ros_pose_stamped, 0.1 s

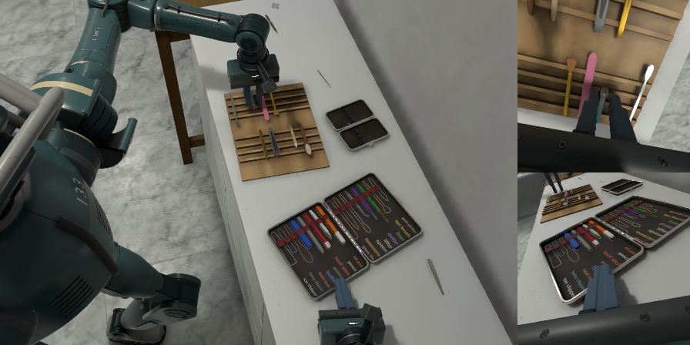R 536 100 818, -19 90 -39, 98 21 1, 0. L 293 528 827, 0 1 -100, -93 -36 -1, 16. Base. Camera 422 -244 1747, -8 52 -85, 99 16 1
right_pose: {position: {x: 0.5360, y: 0.0996, z: 0.8177}, orientation: {x: -0.523, y: -0.650, z: -0.350, w: 0.426}}
right_gripper: {position: 0.0000}
left_pose: {position: {x: 0.2928, y: 0.5276, z: 0.8271}, orientation: {x: -0.823, y: 0.567, z: 0.000, w: 0.004}}
left_gripper: {position: 0.0160}
base: {forward: 0.0000, left: 0.0000, turn_left: 0.000}

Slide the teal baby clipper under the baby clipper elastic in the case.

right_pose: {position: {x: 0.5354, y: 0.0991, z: 0.8120}, orientation: {x: -0.525, y: -0.653, z: -0.345, w: 0.423}}
right_gripper: {position: 0.0002}
left_pose: {position: {x: 0.2943, y: 0.5254, z: 0.8175}, orientation: {x: -0.825, y: 0.565, z: 0.000, w: -0.001}}
base: {forward: -0.0001, left: 0.0000, turn_left: 0.000}
